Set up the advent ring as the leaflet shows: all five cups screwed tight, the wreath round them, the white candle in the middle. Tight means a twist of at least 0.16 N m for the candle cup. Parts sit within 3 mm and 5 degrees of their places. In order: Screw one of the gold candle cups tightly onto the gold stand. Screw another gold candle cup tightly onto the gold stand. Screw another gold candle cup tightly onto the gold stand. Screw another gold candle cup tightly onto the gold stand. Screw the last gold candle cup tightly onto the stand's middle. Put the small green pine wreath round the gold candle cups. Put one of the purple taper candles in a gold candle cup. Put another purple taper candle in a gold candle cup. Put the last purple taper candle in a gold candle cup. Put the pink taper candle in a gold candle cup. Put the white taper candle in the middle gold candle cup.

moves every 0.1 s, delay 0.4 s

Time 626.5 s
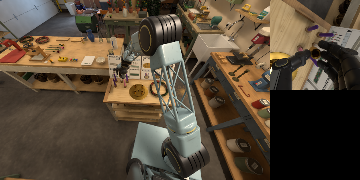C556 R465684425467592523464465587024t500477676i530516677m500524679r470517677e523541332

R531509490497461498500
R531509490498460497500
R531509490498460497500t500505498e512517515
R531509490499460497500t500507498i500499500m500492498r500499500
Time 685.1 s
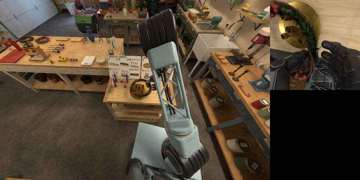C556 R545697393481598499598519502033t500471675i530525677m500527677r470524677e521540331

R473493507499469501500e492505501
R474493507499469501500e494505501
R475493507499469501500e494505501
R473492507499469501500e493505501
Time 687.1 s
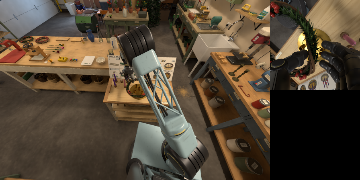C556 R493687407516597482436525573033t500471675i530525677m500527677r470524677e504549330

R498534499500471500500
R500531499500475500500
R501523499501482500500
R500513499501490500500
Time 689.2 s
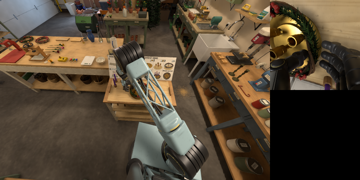C556 R489725407525597499403525505033t500471675i530525677m500527677r470524677e495568339

hold
R500500500500500501500
hold
hold
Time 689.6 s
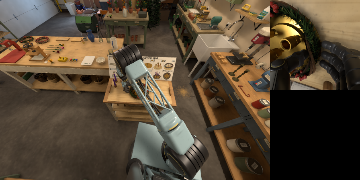C556 R489729407526597499403526505033t500471675i530526677m500527677r470525677e494571340

R500499500
R501498501
hold
R501499501
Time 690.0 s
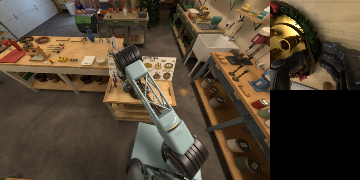C556 R489730407526597499403526505033t500472675i530526678m500528678r470525677e494572340

R500500501
R500501501
hold
hold
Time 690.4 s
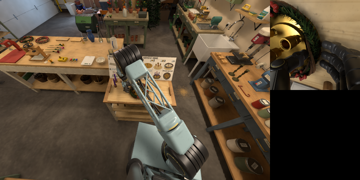C556 R489730407525597499403525505033t500472675i530526678m500528678r470525677e494571340

hold
R500500500500499501500t500511496i500494498m500493498r500495498
Rt500500499i500499500m500499500r500499500
R501500500t500499500i500501500m500501500r500501500
R501500500
R501500500500499500500t500499500i500501500m500501500r500501500
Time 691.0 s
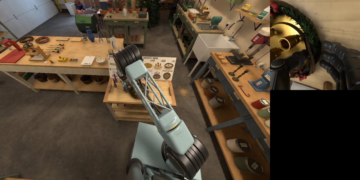C556 R489730407525597499403526505033t500472675i530526678m500528678r470525677e494572341

R500498500i500501500m500501500r500501500
R500492500t500495500i500505500m500505500r500505500
R500484500t500492501i500508500m500506500r500508500
R501471499t500494501i500508500
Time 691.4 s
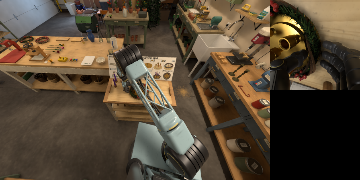C556 R489730407525597499403525505037t500469675i530528678m500529678r470527678e494572341

R500460499t500497501i500504500m500502500
R500453500i500501500e508469484
R500452501500501500500i500499500e509470484
R498452506500505501500e511475487
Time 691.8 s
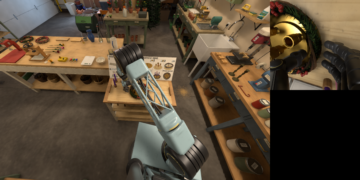C556 R489727408525597499403525504044t500466675i530532678m500533678r470531678e495569340

R496454513500511503500e512482493
R494462524500520504500
R492472535500528506500
R490485541502534507500
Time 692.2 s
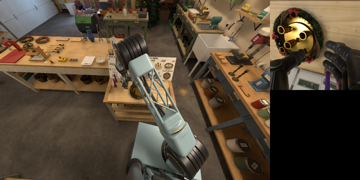C556 R489707408524597500403524505049t500463676i530536678m500535678r470535678e499557334

R488496544503537508500
R487502544505539508500
R489507544506539507500
R491515539506538505500
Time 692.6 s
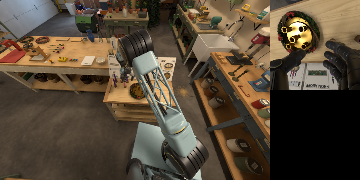C556 R486692419517598494408518535049t500463676i530536678m500535678r470535678e503553334

R493524531506534504500
R495532520505527503500
R497534510503520502500e489524507
R499527504502513501500e491518504
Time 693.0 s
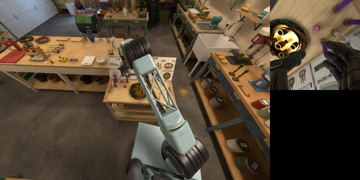C556 R480693436504600495439506579049t500463676i530536678m500535678r470535678e504564342

R499518501501507500500
R501509500
hold
R500500500
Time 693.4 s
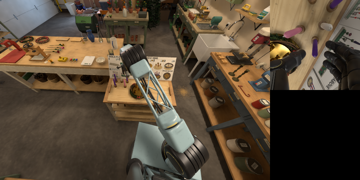C556 R478705444500600499471501596049t500463676i530536678m500535678r470535678e501576347

hold
Rt500502500i500498500m500498500r500499500
R500500499t500505500i500494500m500495500r500495500
R499499498t500508500i500491500m500491500r500492500
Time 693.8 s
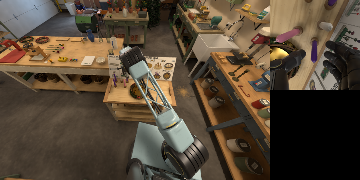C556 R478708444500600500475501597049t500463676i530536678m500535678r470535678e500579348

R498499499t500511500i500489500m500489500r500489500
Rt500512500i500489500m500488500r500489500
Rt500512500i500488500m500488500r500489500
Rt500503499i500498499m500498499r500499500
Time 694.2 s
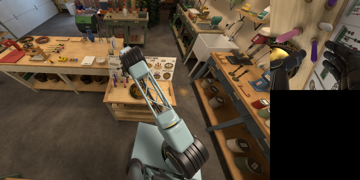C556 R478708444500600500475500597046t500464676i530534678m500534678r470534678e500579348

Rt500511496i500493498m500494498r500494498
Rt500502500i500498500m500498500r500498500
Rt500501500i500499500m500499500r500499500
Rt500508497i500497499m500495498r500496499
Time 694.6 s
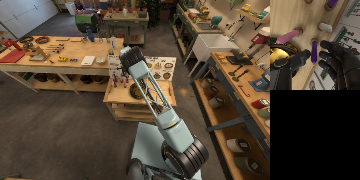C556 R478708444500600500475500597018t500478676i530519678m500519678r470520678e499578348

Rt500517492i500492497m500491496r500492497
R500499500500499500500i500492497
R500492499t500514494i500494498m500488496r500494498
R501484498t500511496
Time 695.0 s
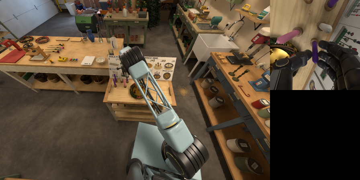C556 R478708444500600500475500597014t500481675i530517678m500518678r470518677e499578348

R504472494500502500500t500509497i500499500r500499500
R510465489500504500500t500507498i500500501r500501501
R519465479500508500500t500507498i500501501m500488497
R529471469499511500500t500505498m500490497
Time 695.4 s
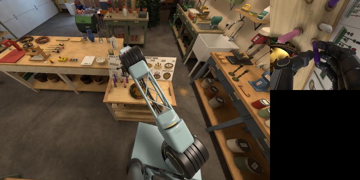C556 R478706444500600500474500597011t500486673i530509675m500520678r470510675e500578347

R536477462499513500500t500504499i500502501m500490498r500501501
R541479460499514500500t500502500m500491498r500502501e509457472
R542480458499515499500t500501500i500503501r500503501e509460471
R541481457499515499500t500501500m500492498r500503501e512462471
